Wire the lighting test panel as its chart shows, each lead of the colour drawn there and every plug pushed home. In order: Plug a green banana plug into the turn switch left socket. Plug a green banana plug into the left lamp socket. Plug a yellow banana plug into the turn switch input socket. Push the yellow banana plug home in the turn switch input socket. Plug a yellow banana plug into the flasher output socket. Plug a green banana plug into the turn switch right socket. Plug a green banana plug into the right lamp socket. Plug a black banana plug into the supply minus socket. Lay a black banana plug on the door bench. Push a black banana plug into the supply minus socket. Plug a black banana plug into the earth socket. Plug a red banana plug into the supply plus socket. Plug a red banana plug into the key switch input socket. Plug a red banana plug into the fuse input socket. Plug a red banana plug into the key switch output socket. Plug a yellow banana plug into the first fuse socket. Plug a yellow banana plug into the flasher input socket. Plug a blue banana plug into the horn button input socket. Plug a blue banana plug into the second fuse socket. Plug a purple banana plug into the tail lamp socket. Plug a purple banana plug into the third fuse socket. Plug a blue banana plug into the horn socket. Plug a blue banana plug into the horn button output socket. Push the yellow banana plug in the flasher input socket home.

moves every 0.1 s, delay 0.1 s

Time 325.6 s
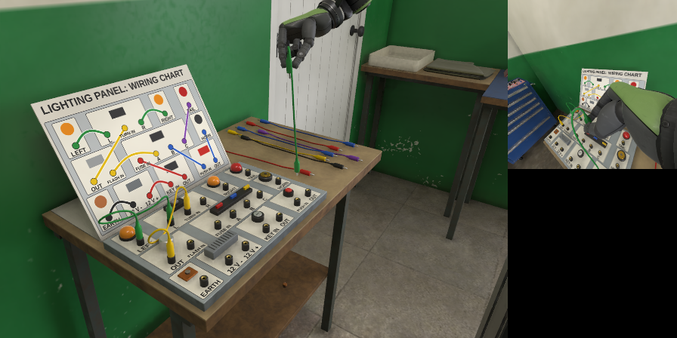C528 R518547454481570432404501528000t517536625i516558627m507545562r490543556e608477509

hold
hold
hold
hold
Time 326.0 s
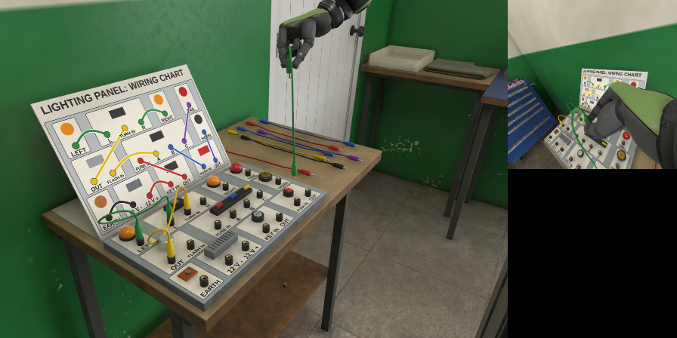C528 R518547454481570432404501528000t516536625i516558627m507545562r490543556e608477509

hold
hold
hold
hold
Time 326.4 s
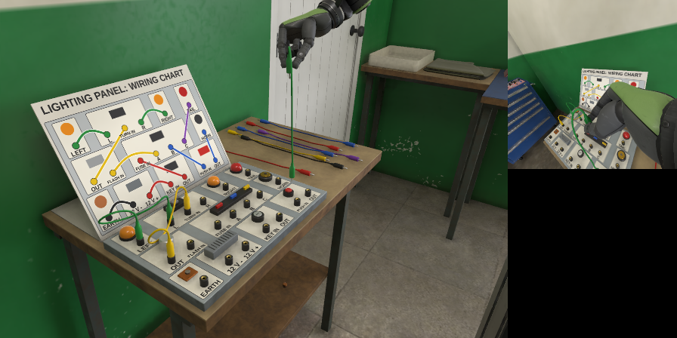C528 R518547454481570432404501528000t516536625i516558627m507545562r490543556e608477509

hold
hold
hold
hold
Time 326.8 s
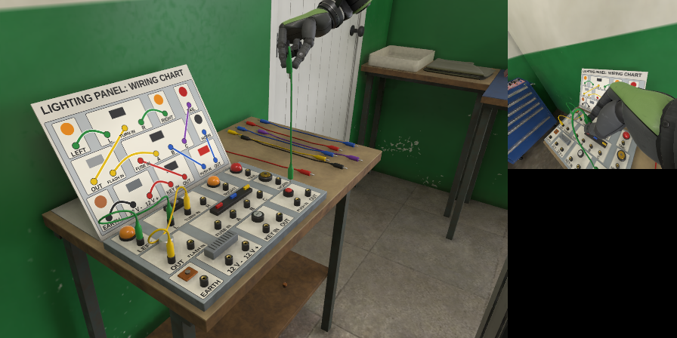C528 R518547454481570431404501528000t516536625i516558627m507545562r490543556e608477509

hold
hold
hold
hold
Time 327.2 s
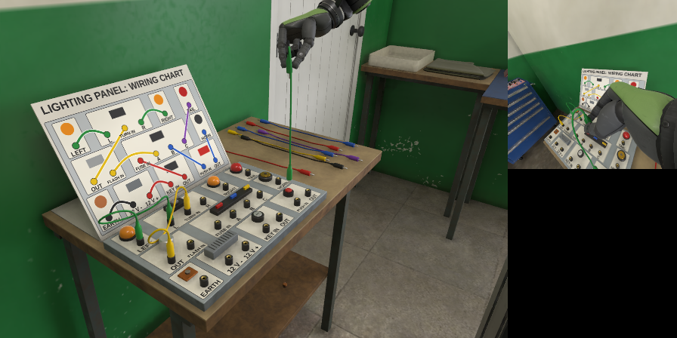C528 R518547454481570431404501528000t516536625i516558627m507545562r490543556e608477509

hold
hold
hold
hold
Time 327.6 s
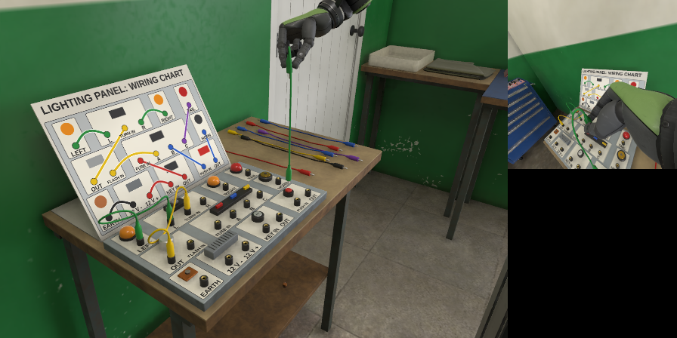C528 R518547454481570431404501528000t516536625i516558627m507545562r490543556e608477509

hold
hold
hold
hold
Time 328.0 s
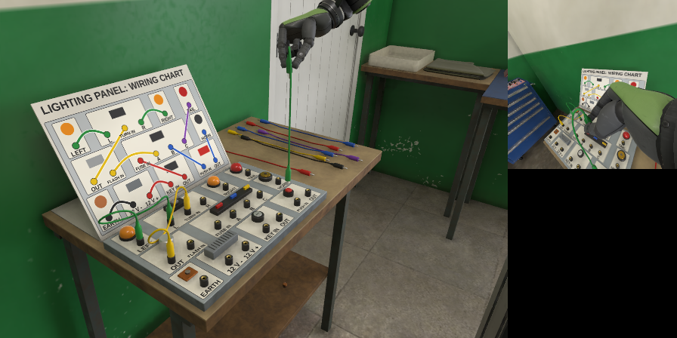C528 R518547454481570432404501528000t516536625i516558627m507545562r490543556e608477509

hold
hold
hold
hold
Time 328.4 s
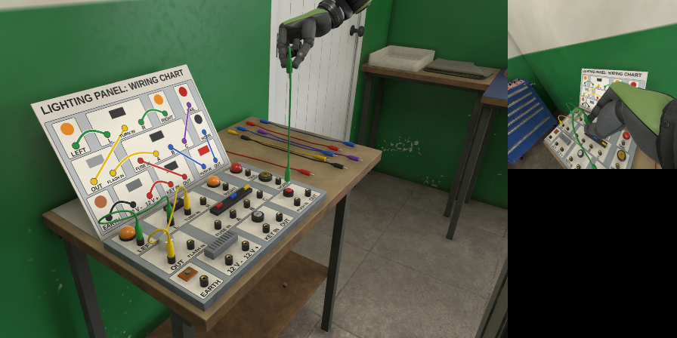C528 R518547454481570432404501528000t516536625i516558627m507545562r490543556e608477509

hold
hold
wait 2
R501502500498502501500
R502504501497504502500
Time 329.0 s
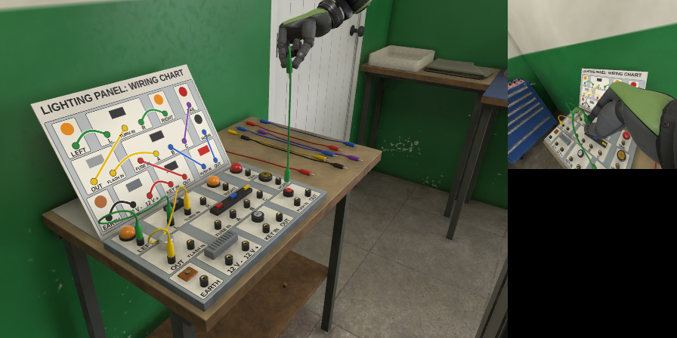C528 R518547454481570431404501528000t516536625i516558627m507545562r490543556e608477509

R503507502495507502500
R503508502494509502500
R503509501493510502500
R503510500493510503500
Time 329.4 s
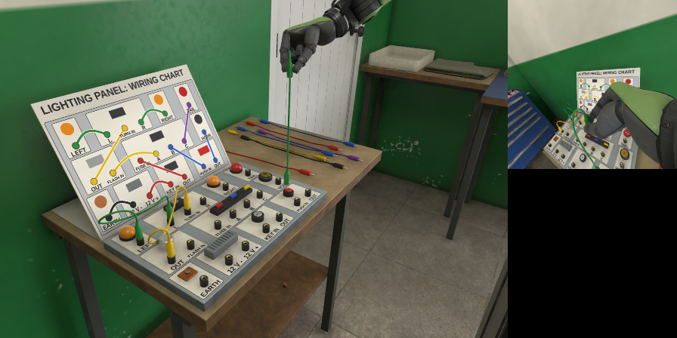C528 R518550455471564429408501538000t516536625i516558627m507545562r490543556e615486507

R503510499493510503500
R503510498493509502500
R503510498493509501500
R503510497493509501500
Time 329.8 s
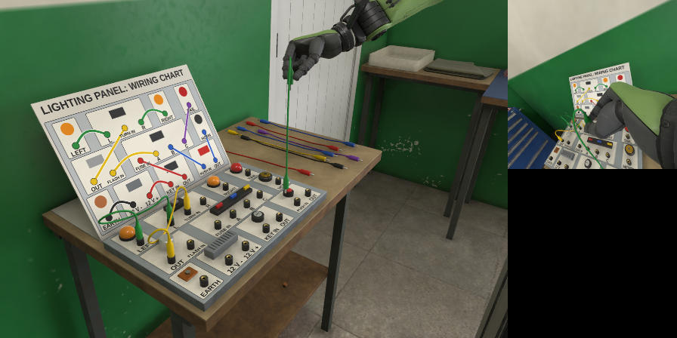C528 R519554455459555427414502551000t516536625i516558627m507545562r490543556e625500501

R503509496494508501500
R501509495495508502500
R494507495500510503500
R487505494506511504500
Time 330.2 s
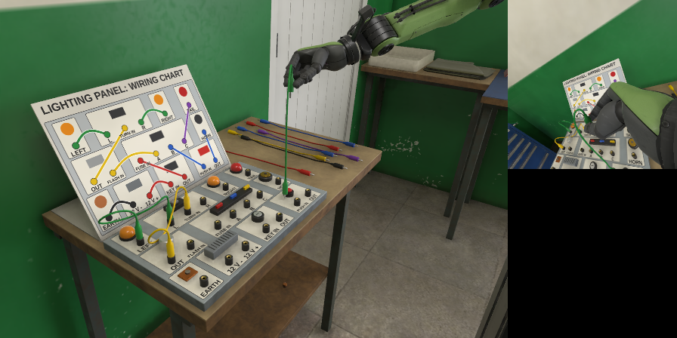C528 R519557454448548429421505561000t516536625i516558627m507545562r490543556e632511493

R483505493508511503500
R482506492507511502500
R481507492505510500500t500511496i502486495
R480508492504509499500
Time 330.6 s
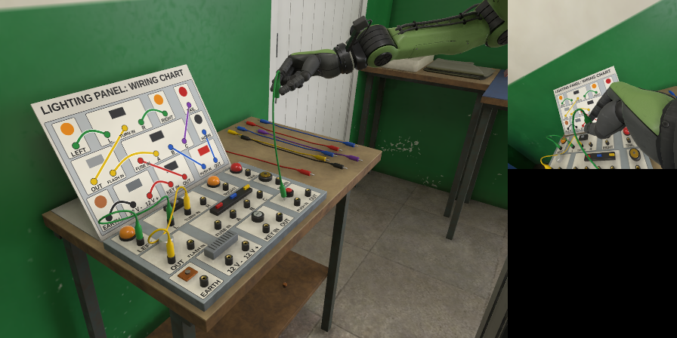C528 R512560452436552444432495573000t516536625i516558627m507545562r490543556e634529476

R478509493504508497500
R477510494503507496500
R477511493502505496500
R476512493501504496500
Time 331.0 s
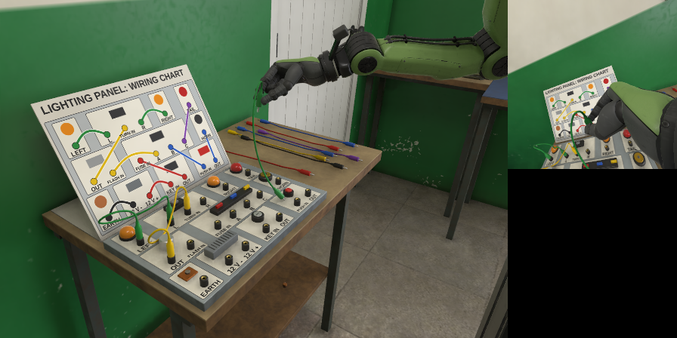C528 R502564450432557454440494580001t515535625i516557626m507545562r490543556e627543459

R476513492500503496500t502513496i502488496
R476514493500502496500
R477516493500501497500i501488496
R477517494500500498500
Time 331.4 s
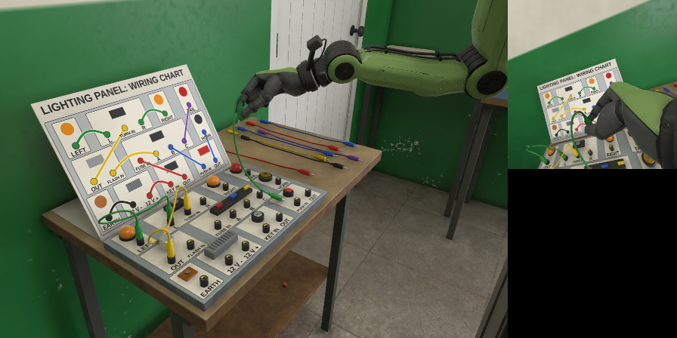C528 R492570447434561457443497582001t515535625i517557626m507545562r490543556e616550447

R477518494500500498500
R478519495t502514495i502487495
R480521495t503517495i503485494m500500501
R481523495500499500500t502513496i502488496
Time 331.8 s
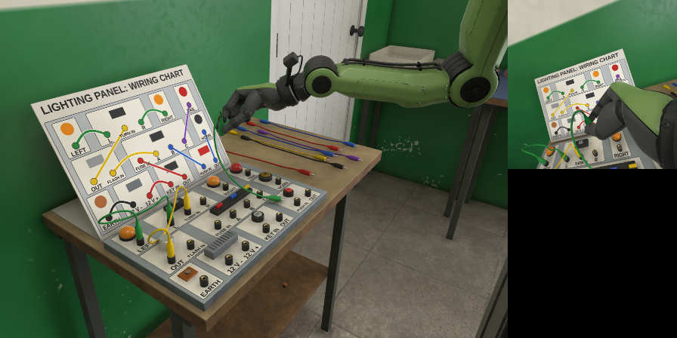C528 R482579444435563457443498582000t515536624i516557626m507545562r490543556e605552440

R482524495t502515495i502486495
R484525495t503517494i503483493
R488526497500499499500t503519493i503480492
R491527498t503521492i504479491
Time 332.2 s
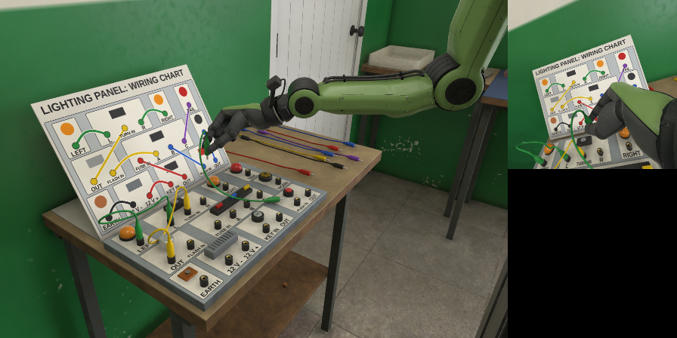C528 R475589442436563456442498582000t515536625i516557626m507545563r490543556e596552436

R493526498t503519493i504481493
R495524498t502512496i502488496m500500499
R497521499
R499516499
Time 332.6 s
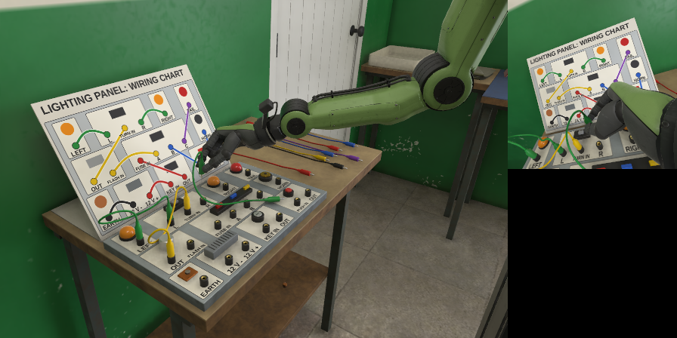C528 R472600440437563455442499581000t515536624i517558626m507545563r490543556e590552434

R500511500
R500506500501500500500
hold
R500500500500500500500
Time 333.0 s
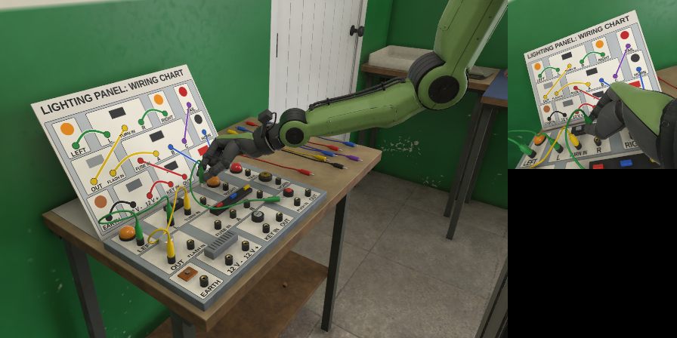C528 R472605440437563455441498581000t515536625i516558626m507545562r490543556e587551434

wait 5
R500501501
hold
hold
hold
R500501499
R499504499
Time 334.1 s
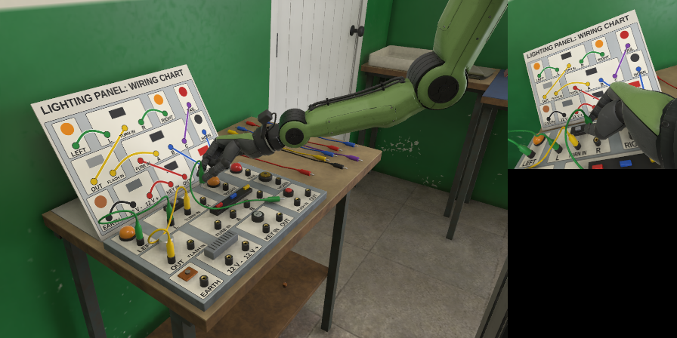C528 R472605441437563455441498581000t515536625i516558626m507545562r490543556e587551434

R499507499499500500500
R500509499
R501510499499500500500
R500509499499500500500
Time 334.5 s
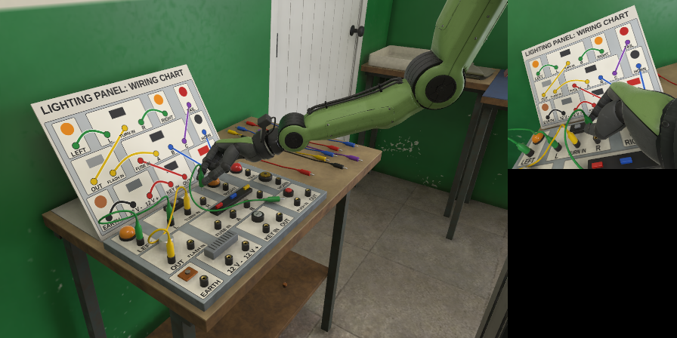C528 R471607440437563455441499581000t515536625i516558626m507545562r490543556e586551434

R500507499
R500505499499500500500
hold
hold
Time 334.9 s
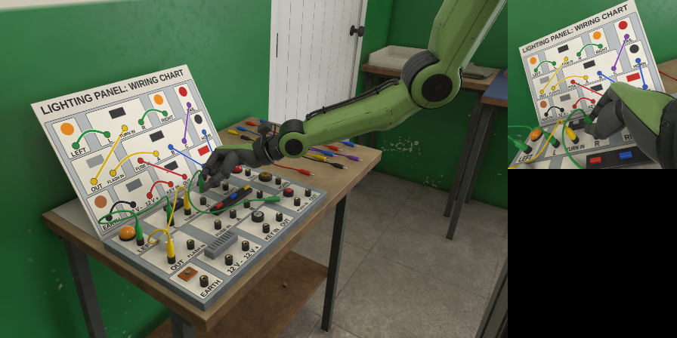C528 R472611440436562455442500581000t515536625i516558626m507545562r490543556e584551433

hold
R500501501
R500502501
R500503501500500500500
R501503500
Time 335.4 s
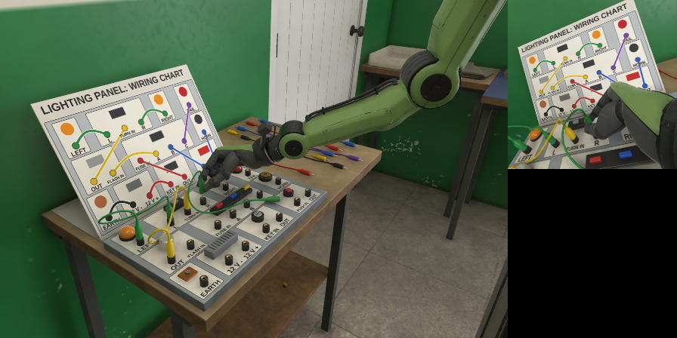C528 R472611440436562455442500581000t515536625i516558626m507545562r490543556e583551433

R501504500
R500505500
R500505500
R500506500t501514496i502487496
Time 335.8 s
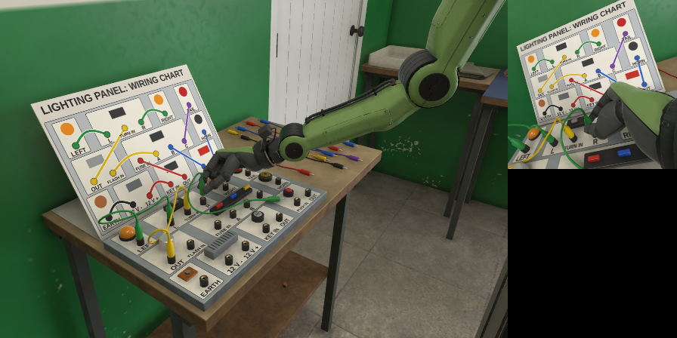C528 R472613440436562455442500581000t516536625i516558626m507545562r490543556e582550433

R501507500t501516495i502485495m500500501
R501507499t501518493i503482493
R502508499t501519493i504479492
R502509499t500521492i504476490
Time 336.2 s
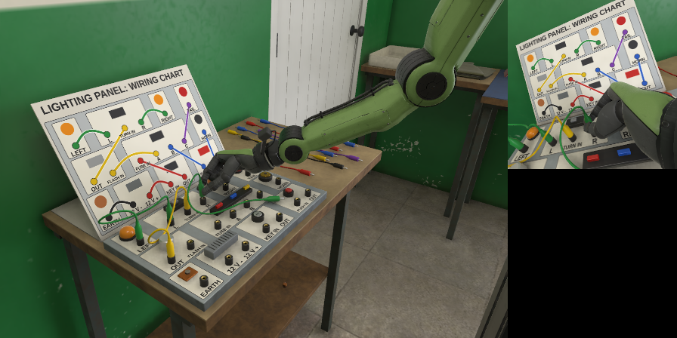C528 R472614440436562455442499581000t517537624i516558626m507545563r490543556e581550433

R501510499t500523491i504474489
R500510499
R500510500i501474488
hold
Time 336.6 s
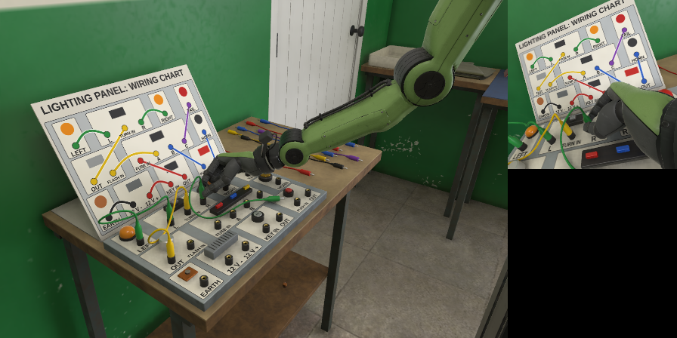C528 R472615440435561455442499581000t518537624i518558627m507545563r490543556e579549433

R501508500
hold
hold
hold
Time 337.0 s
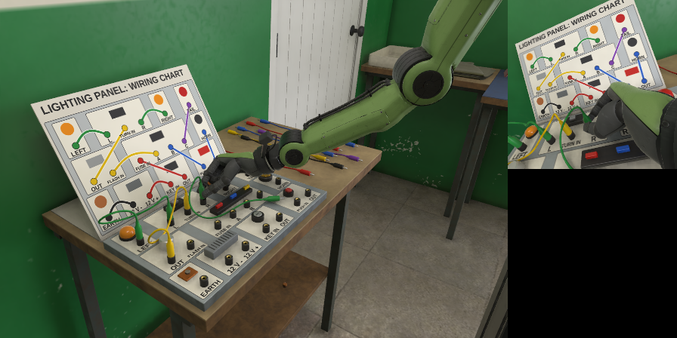C528 R472615440435561455442499581000t518537625i518557626m507545563r490543556e579549433

hold
hold
hold
R502509500
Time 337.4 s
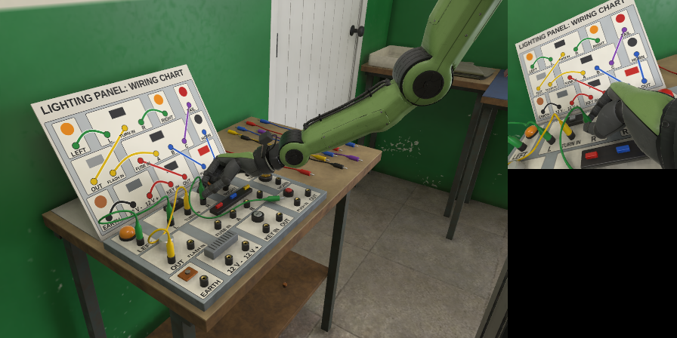C528 R472615440435561455442499581000t518537625i518557626m507545563r490543556e579549433

hold
R503509499
R504509499
R504509499
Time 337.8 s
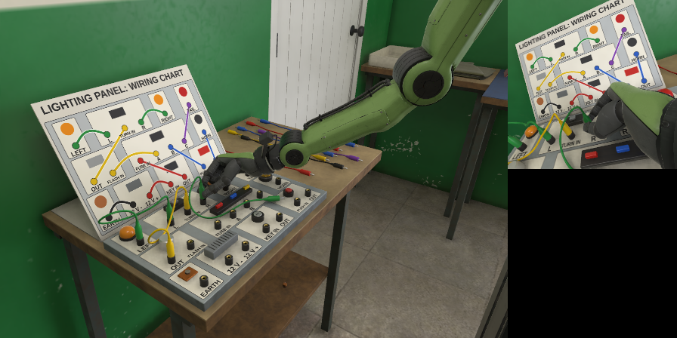C528 R472616440435561455442499581000t518537625i518557626m507545563r490543556e579549433

R504510499
hold
hold
R503508499
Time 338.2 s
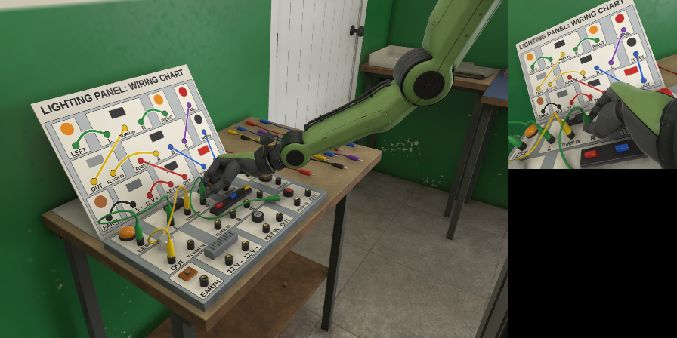C528 R472616440435561455442499581000t518537625i518558626m507545563r490543556e580549433

R504507499
R504506499
R504504499
R503502499
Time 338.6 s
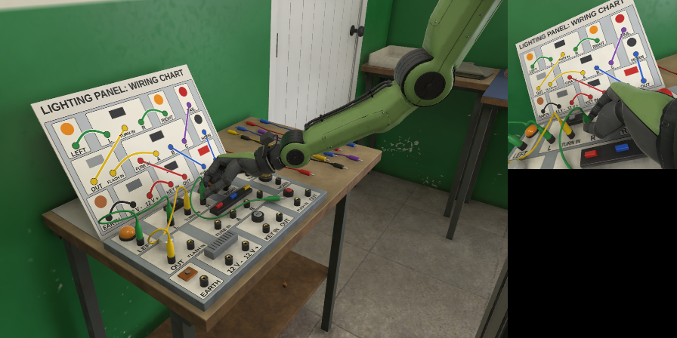C528 R472615440435561455442499581000t518537625i518558626m507545563r490543556e580550433

R503501500
R503501500
R503500500
hold
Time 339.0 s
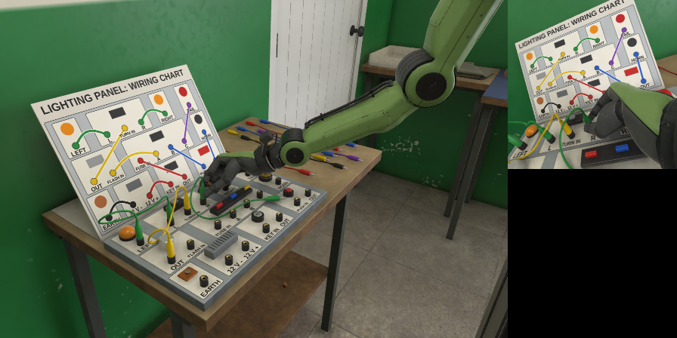C528 R472615440436562455442500581000t517537625i518558626m507545563r490543556e581550433

hold
Rt501518493i502481492
Rt500506498i500493498
Rt500499500i499501500
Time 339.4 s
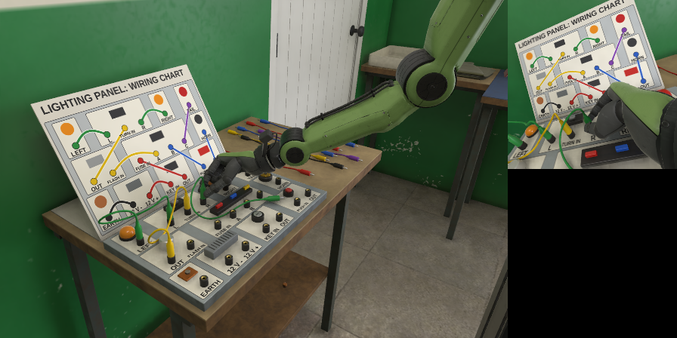C528 R472615440436562454442500581000t516537625i518558627m507545563r490543556e582550433

Rt500498500i499502500
Rt500497500i500503500
Rt500496500i500503499
Rt499493500i498506499m500499505r500498504
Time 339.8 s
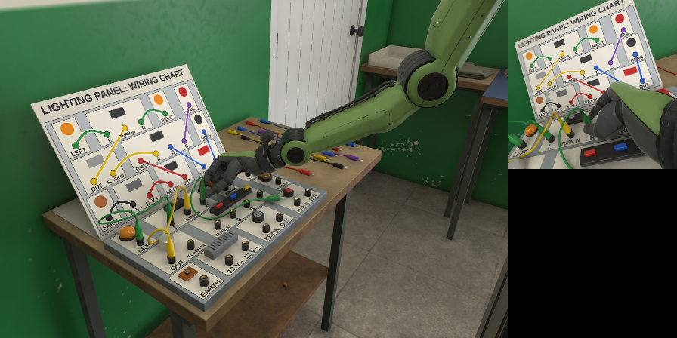C528 R473615440436562455442500581003t517535625i518562627m507545563r490543556e582550433

Ri498505499m500499506r500497506
Ri498502499m499500506r501497507
Rt499499500m499500506r500499506
Rm500500502
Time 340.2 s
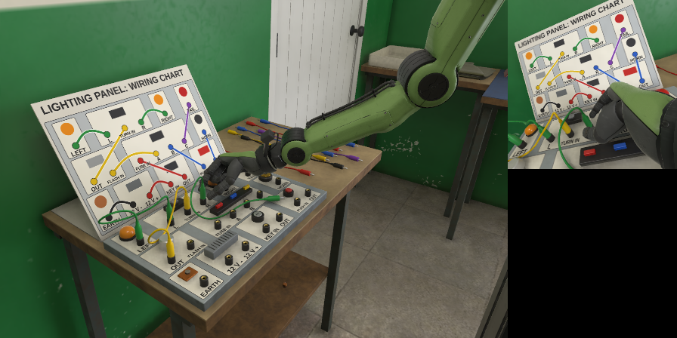C528 R473615440436562455442500581012t516528625i516567626m507544569r490540562e582550433

Rm500500502
Rm500500502r500501501
hold
Rm500500502
hold
R501498501501500501500
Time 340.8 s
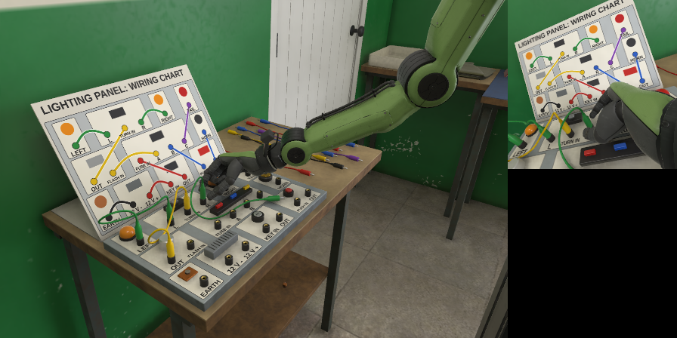C528 R473615440436562455442500581012t515528625i515566625m506544573r490541566e582550433

R503494503501500503500i500499500
R507489506501500506500
R511483508502499509500
R515477510503499509500
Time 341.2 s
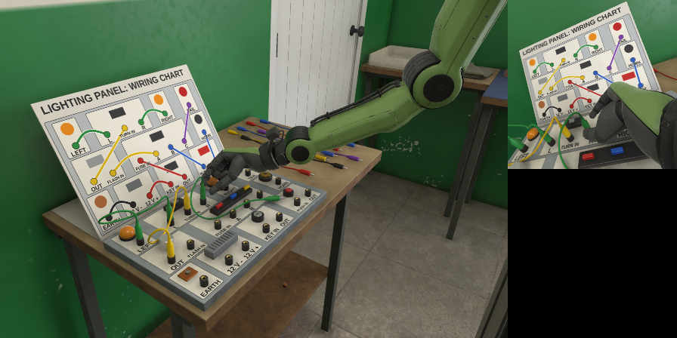C528 R475612442433559455442495581011t515528625i515565625m506544574r490541566e585551434

R518472511503499508500
R520473514502499503500
R522476516502500498500
R525479517502500493500
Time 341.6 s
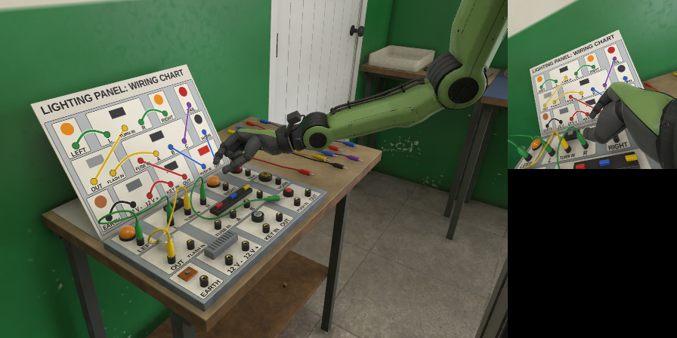C528 R483600447429556457441488580011t515528625i515565625m506544574r490541566e599552438

R528482517503501490500
R530486518504501488500
R533490520505502486500
R534493521505502484500
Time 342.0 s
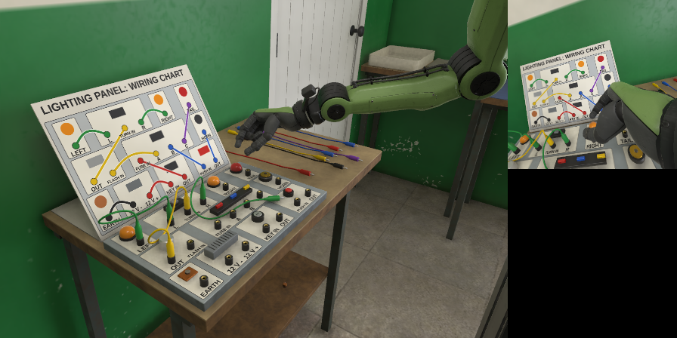C528 R495594455438568461441493580011t515528625i515565625m506544574r490541566e613550447

R535496521505503483500
R535498520505504483500
R534500519505504483500
R533500518506505483500
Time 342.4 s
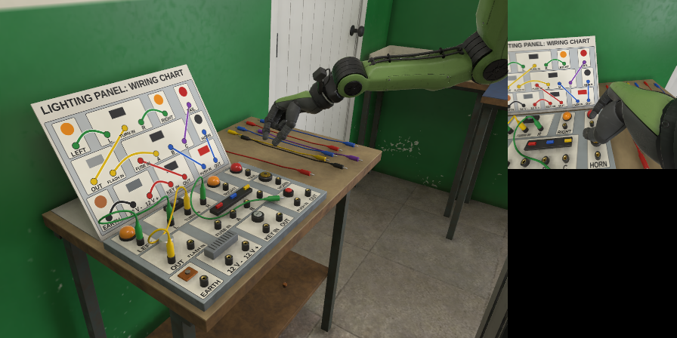C528 R511593465456584469445501583011t515528625i515565625m506544574r490541566e622545457

R533499518506506483500
R533498518506507483500
R534499518505507484500
R533499518505508484500
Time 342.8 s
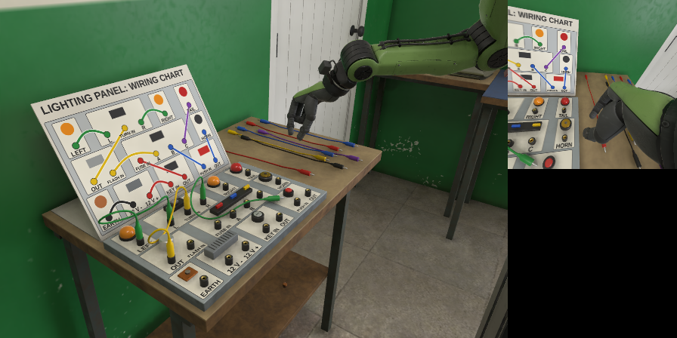C528 R526594473476595480454507588011t515528625i515565625m506544574r490541566e627540465

R533499518506509484500
R532498517506509485500
R533497517506509485500
R532497516506510485500
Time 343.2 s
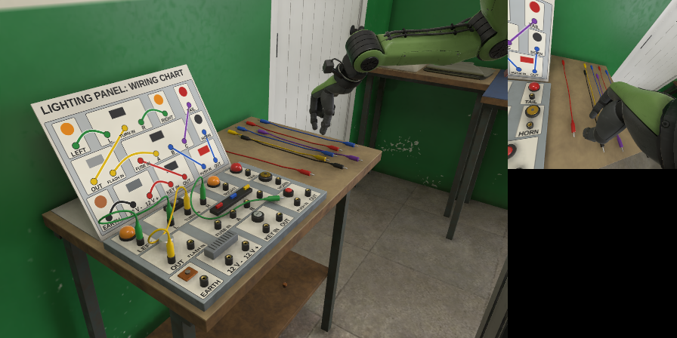C528 R542594481495599489467509594011t515528625i515565625m506544574r490541566e629536471

R531497516506511485500
R532498517506512486500
R532499517506512486500
R532499517506512487500
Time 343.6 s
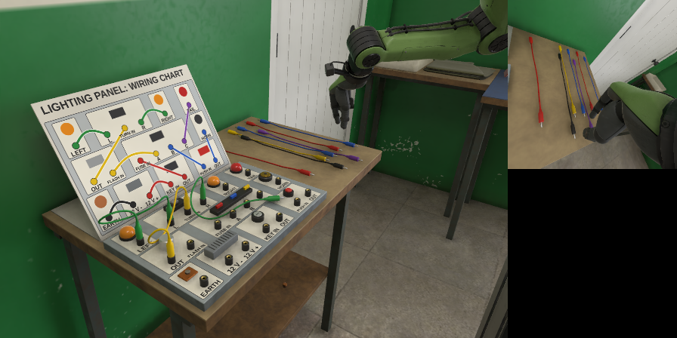C528 R557593489515599496485506599011t515528625i515565625m506544574r490541566e630533474

R532499516506512487500
R532502515506512487500
R530504514505513488500
R528506513505513489500
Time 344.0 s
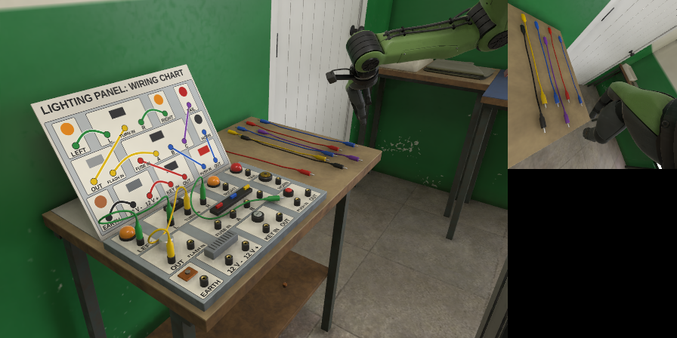C528 R572594496533594499504499600011t515528625i515565625m506544574r490541566e630531476

R525507511504512490500
R521509508503510492500
R516509505502508495500
R511507502501506497500
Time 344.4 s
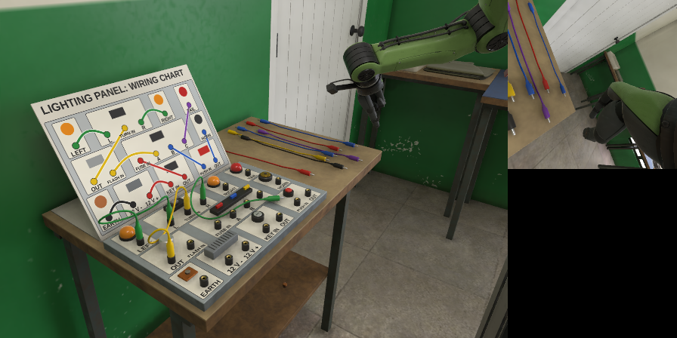C528 R582597500545589497520493598011t515528625i515565625m506544574r490541566e629532475

R507504500501504498500
hold
hold
R500500500
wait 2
B500500505
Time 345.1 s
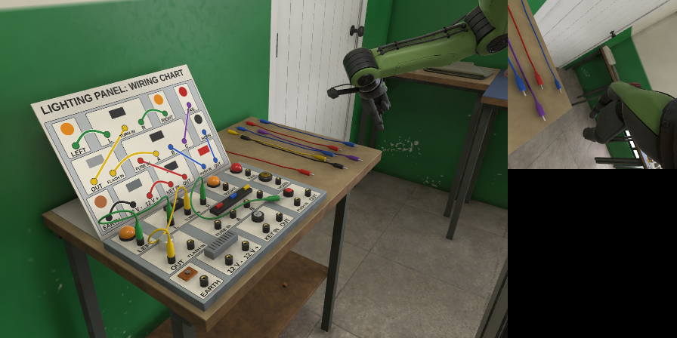C528 R585599500547588496524491597011t515528625i515565625m506544574r490541566e629533474

B500500516
B500500529
R498500500 B500500540
B500500549
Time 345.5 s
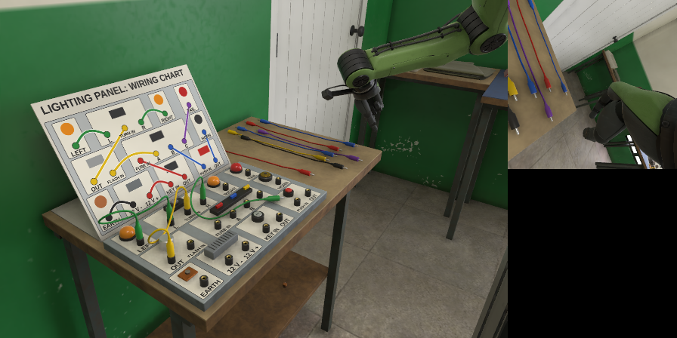C528 R579599498547588499519491598011t515528625i515565625m506544574r490541566e625533474

B500500558
B500500566
R500499499 B500500572
B500500576
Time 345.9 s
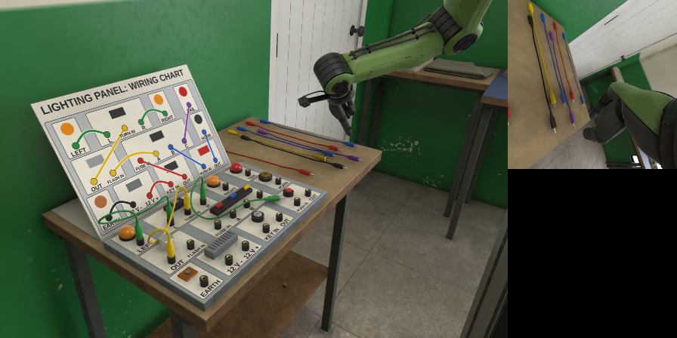C528 R558599489546588507501491600011t515528625i515565625m506544574r490541566e609533474

B500500579
B500500580
B500500579
B500500576
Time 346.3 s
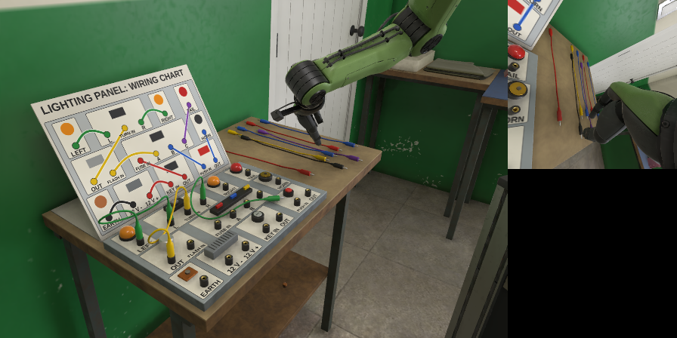C528 R534598472543588518478491597011t515528625i515565625m506544574r490541566e588533470

B500500571
B500500565
B500500558
B500500549
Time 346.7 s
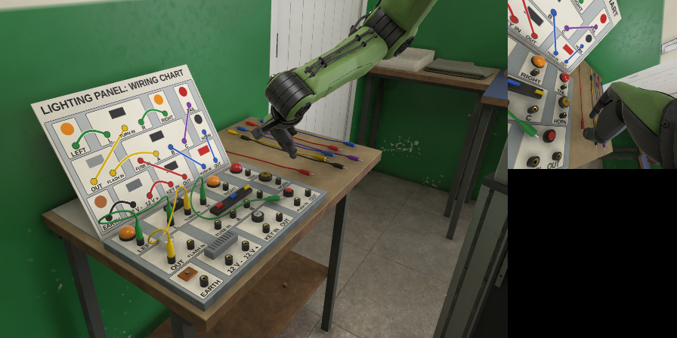C528 R517598453539588526458491590011t515528625i515565625m506544574r490541566e570533461

B500500538
B500500527
B500500516
R501501501
